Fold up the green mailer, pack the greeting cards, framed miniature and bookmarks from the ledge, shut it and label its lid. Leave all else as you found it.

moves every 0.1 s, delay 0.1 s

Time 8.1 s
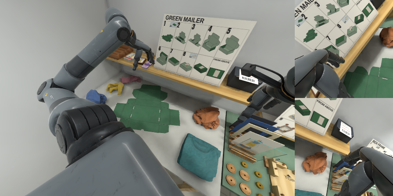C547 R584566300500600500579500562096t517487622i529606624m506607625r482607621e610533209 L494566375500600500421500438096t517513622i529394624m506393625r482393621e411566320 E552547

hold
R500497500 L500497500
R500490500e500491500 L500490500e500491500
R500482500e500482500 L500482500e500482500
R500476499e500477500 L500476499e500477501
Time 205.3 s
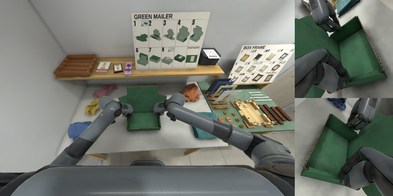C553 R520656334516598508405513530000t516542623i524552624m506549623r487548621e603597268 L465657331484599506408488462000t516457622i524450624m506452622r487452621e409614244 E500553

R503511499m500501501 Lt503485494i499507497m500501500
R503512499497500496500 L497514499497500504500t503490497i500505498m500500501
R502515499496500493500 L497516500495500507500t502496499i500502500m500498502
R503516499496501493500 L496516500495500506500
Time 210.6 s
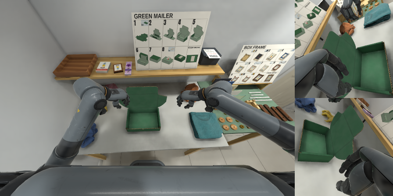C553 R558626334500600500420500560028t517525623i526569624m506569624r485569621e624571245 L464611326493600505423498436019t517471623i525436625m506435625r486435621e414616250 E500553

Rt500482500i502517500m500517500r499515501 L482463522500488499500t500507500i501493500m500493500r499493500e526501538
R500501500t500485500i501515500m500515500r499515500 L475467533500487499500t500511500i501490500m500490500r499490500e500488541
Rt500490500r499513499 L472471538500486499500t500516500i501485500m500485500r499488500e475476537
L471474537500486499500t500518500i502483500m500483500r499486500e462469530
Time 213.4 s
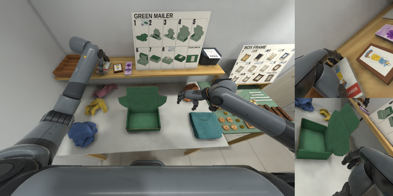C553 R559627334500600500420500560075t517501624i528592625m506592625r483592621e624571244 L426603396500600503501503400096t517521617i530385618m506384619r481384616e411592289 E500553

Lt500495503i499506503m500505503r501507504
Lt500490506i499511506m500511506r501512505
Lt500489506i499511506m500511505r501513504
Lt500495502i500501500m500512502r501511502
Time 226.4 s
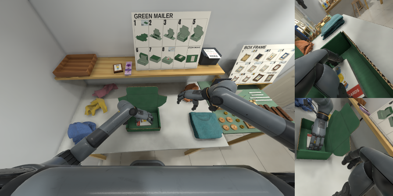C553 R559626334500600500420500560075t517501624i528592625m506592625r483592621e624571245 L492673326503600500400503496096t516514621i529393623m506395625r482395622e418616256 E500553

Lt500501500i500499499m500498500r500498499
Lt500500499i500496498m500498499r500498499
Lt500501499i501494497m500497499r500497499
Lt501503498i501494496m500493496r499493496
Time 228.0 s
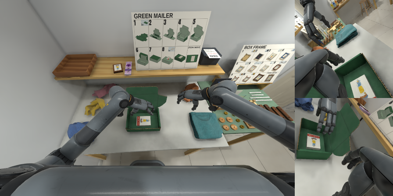C553 R559626334500600500420500560075t517501624i528592625m506592625r483592621e624571244 L490633325503600501402503482096t517519619i529394623m506388622r482388619e412613257 E500553

L492447497500485500500t500485504i500507502m500505501
L493448497499485500500t500496502i500499499m500504502r500504501
L492449501499484500500t500500501m500502502
L489452507500483500500t500503500m500502502r500501500
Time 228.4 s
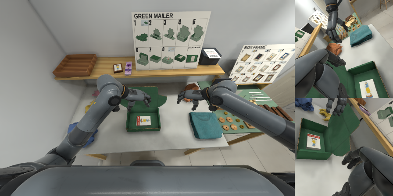C553 R559627334500600500420500560075t517501624i528592625m506592625r483592621e624571244 L487611324503600501409503459096t517512622i528400625m506392624r482394621e413612261 E500553

L485460517500482501500t500499500i500497499m500499500
L483468526500481501500t500499500i500495498m500501500e507493524
L481474532500481500500m500501500
L481478534500482500500t500501500
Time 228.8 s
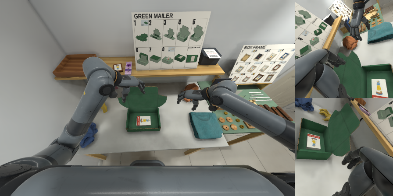C553 R559627334500600500420500560075t517501624i528592625m506592625r483592621e624571244 L480596334502600502424503435096t517512622i529399625m506393624r482393621e415609271 E500553

L481478535500482500500
L480478535500481500500
L481482534500481500500
L481488532501482501500
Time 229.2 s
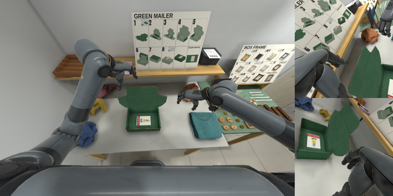C553 R559627334500600500420500560075t517501624i528592625m506592625r483592621e624571244 L471587349502600501444502417096t517512622i529399625m506394624r482393621e416603281 E500553

L483494530501482500500
L484498528501482500500
L485501527500481500500
L485501526500481501500
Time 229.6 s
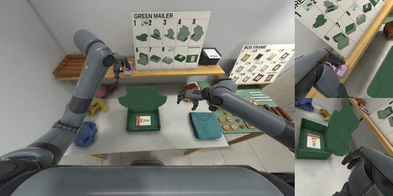C553 R559627334500600500420500560075t517501624i528592625m506592625r483592621e624571244 L464586362501600502469502405096t517512622i529399625m506394624r482393621e417599286 E500553

L485501525501482501500
L485501525501482500500
L485501525501481500500
L486501525501481500500
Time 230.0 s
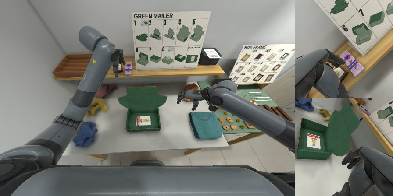C553 R559627334500600500420500560075t517501624i528592625m506592625r483592621e624571244 L458586373500600502497502400096t517512622i529399625m506394624r482394621e418596290 E500553

L486502526500482500500
L486504528500483501500
L488509535501486501500
L491513540501489500500
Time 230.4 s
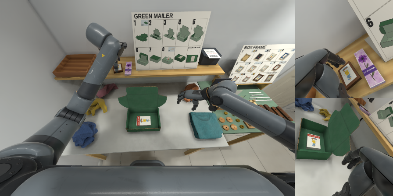C553 R559627334500600500420500560075t517501624i528592625m506592625r483592621e624571244 L452588386499600502522502402096t517512622i529399625m506394624r482394621e421592296 E500553

L496509527
L499503510
L500500500
hold
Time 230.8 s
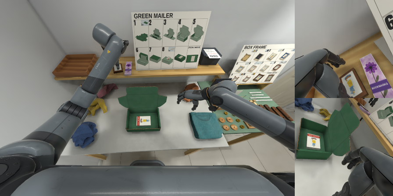C553 R559627334500600500420500560075t517501624i528592625m506592625r483592621e624571244 L451591393499600502526502404096t517512622i529399625m506394624r482394621e423589298 E500553

hold
hold
L499515504
L498528507
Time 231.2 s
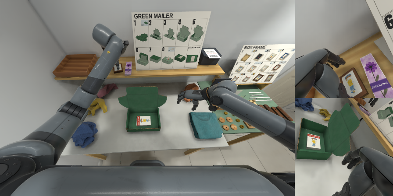C553 R559627334500600500420500560075t517501624i528592625m506592625r483592621e624571244 L450592394499600503526503404096t517512622i529399625m506394624r482394621e423590298 E500553

L498529504
L499521501
L500512499
hold
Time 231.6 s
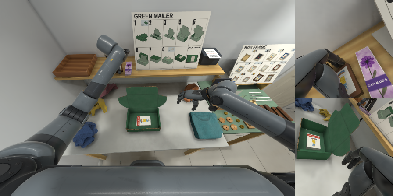C553 R559627334500600500420500560075t517501624i528592625m506592625r483592621e624571244 L450602395499600503526503404096t517512622i529399625m506394624r482394621e423593295 E500553

hold
Lt500499501i500501500m500504501r500504500
Lt500493502i499506500m500509501r501509500
Lt500489501i499510499m500513500r501513500
Lt500486501m500512500r501513500
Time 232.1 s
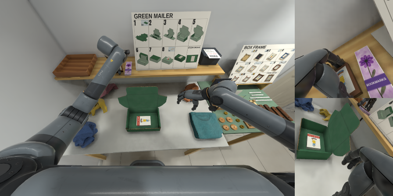C553 R559627334500600500420500560075t517501624i528592625m506592625r483592621e624571244 L450602395499600503526503404092t517510623i528404626m506399625r483400621e423593295 E500553

L499500500t500493501i500500499m500505500r500504500
L500495501t501488503i500504502m500498501r500502500
L500486501t501474503i499513502m500502500r500503501
L500472500t501462501i498521501m500508500r500507501
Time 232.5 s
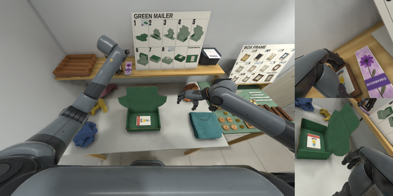C553 R559627334500600500420500560075t517501624i528592625m506592625r483592621e624571244 L450600395499600502526502404082t517503624i528406625m506404625r483406621e423592296 E500553

L500464499t501464501i498522501
L500474499t501464499i498524499m500511499
hold
L500500500
